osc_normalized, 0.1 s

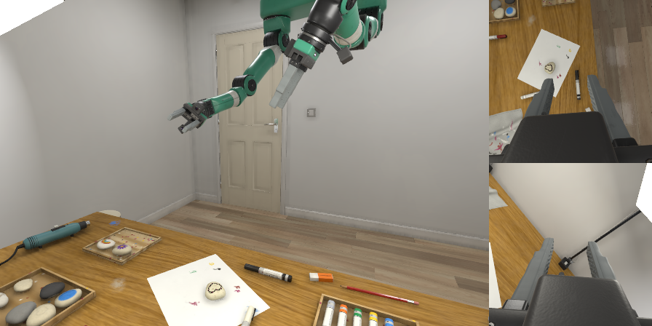R 647 -81 423, 84 52 -15, 48 -59 65, 42. L 553 196 475, 16 -47 -87, -96 -27 -3, 42. Base. Camera 1082 560 468, -73 -65 -22, -67 75 -1

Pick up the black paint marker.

[-0.079, 0.145, 0.104, -0.095, 0.041, 0.200, -0.05, 0.000, 0.000, 0.000, 0.000, 0.000, 0.000, -0.05, 0.000, 0.000, 0.000]
